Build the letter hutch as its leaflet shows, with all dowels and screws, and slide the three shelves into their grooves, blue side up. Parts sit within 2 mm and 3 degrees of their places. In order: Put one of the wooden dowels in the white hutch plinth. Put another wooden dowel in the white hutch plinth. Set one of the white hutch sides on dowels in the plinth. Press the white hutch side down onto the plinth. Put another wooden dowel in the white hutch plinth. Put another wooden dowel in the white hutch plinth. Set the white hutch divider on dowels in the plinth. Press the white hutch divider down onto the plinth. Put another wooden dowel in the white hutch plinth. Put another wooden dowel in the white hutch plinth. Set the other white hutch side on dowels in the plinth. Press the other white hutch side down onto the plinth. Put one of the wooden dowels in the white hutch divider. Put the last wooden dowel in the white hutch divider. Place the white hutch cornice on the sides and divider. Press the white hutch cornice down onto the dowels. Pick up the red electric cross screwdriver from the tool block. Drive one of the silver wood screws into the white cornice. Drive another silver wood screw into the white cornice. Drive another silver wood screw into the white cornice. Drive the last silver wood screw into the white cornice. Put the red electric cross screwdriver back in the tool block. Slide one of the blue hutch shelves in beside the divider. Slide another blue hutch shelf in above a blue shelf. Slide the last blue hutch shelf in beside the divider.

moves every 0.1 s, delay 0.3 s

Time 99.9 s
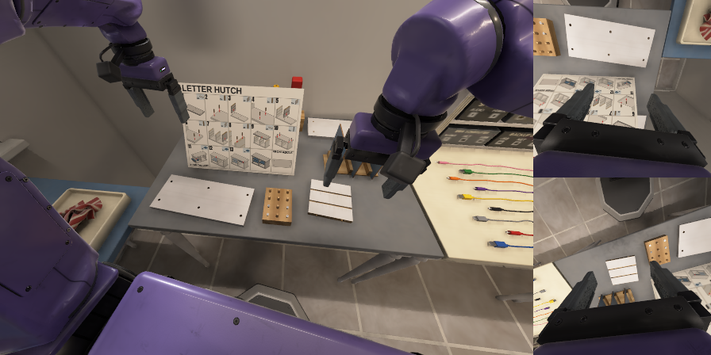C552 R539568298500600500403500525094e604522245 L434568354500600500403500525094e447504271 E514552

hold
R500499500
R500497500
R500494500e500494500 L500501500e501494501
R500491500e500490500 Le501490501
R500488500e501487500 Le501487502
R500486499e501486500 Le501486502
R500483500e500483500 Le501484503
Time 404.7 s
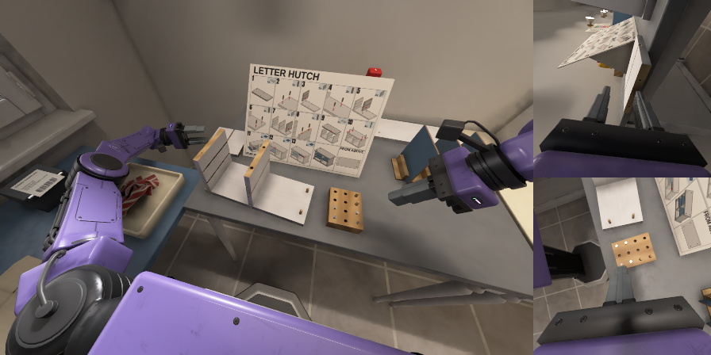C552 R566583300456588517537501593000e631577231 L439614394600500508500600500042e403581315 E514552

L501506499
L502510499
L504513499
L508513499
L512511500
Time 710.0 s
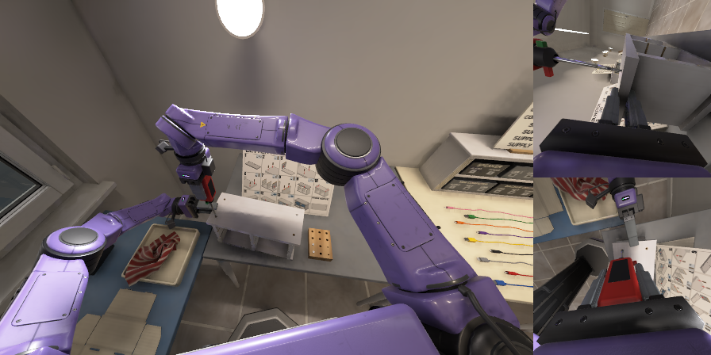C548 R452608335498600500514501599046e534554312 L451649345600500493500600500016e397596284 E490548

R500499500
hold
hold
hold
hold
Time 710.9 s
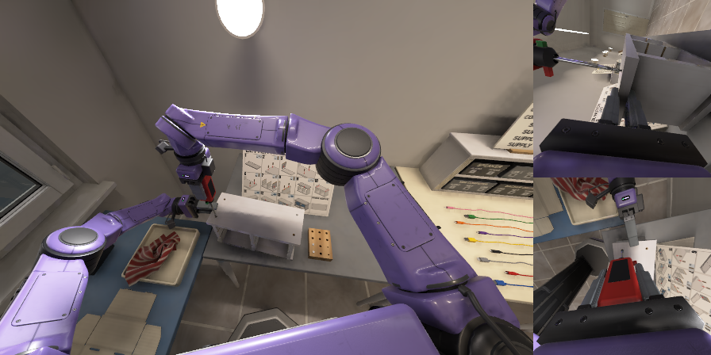C548 R452608335498600500515501599046e534554312 L451649345600500493500600500016e397596284 E490548

R500504501
hold
hold
hold
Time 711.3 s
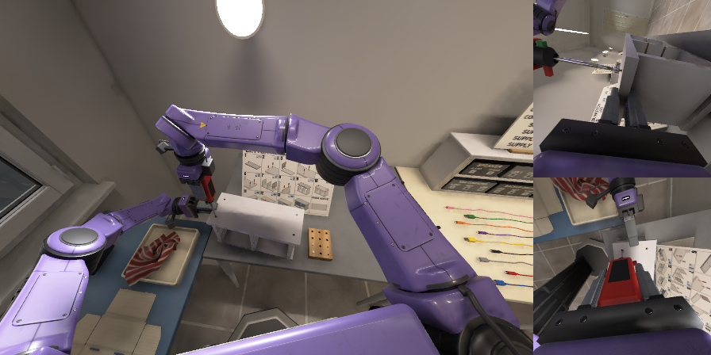C548 R452608335498600500514500599046e534554312 L451649345600500493500600500016e397596284 E490548

hold
R500503500
hold
hold
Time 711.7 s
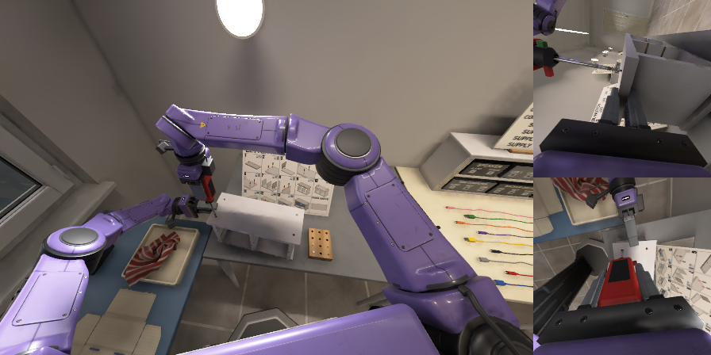C548 R452608335498600500514501599046e534554312 L451649345600500493500600500016e397596284 E490548

R500503501
hold
hold
R500504500
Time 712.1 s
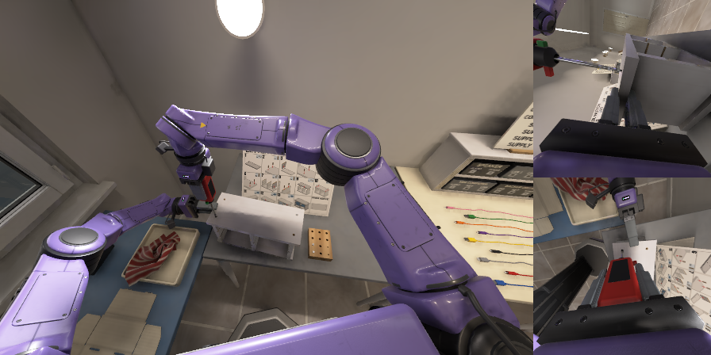C548 R452609335498600500514500599046e534554312 L451649345600500493500600500016e397596284 E490548

hold
hold
R500503501
hold
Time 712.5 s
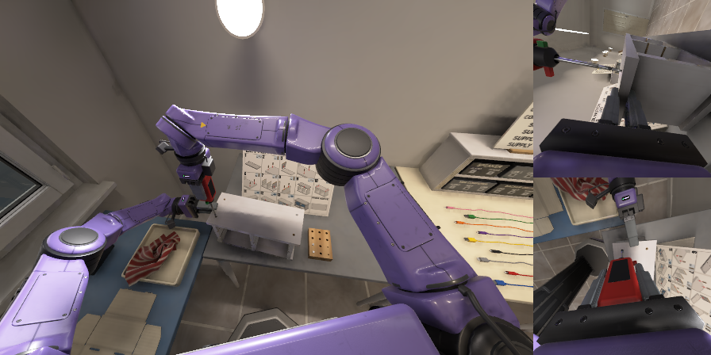C548 R452609335498600500514500599046e534554312 L451649345600500493500600500016e397596284 E490548

R499499501
hold
hold
hold
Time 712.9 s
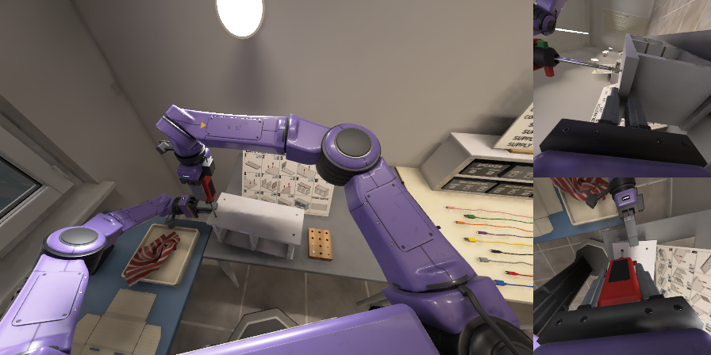C548 R452609335498600500514501599046e534554312 L451649345600500493500600500016e397596284 E490548

hold
R500501501
R500503501
R500504501
hold
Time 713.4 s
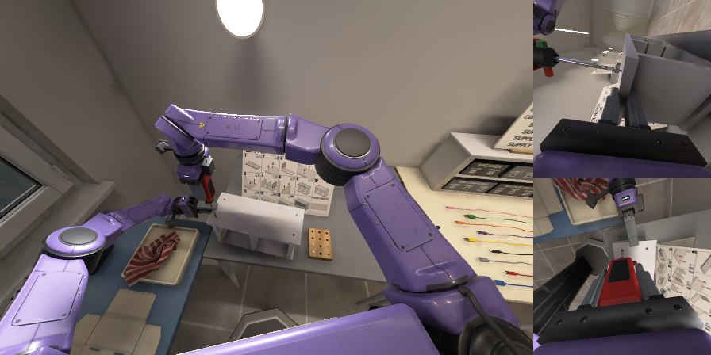C548 R452608335498600500514501599046e533554312 L451649345600500493500600500016e397596284 E490548

R500505500
hold
R500506501
hold
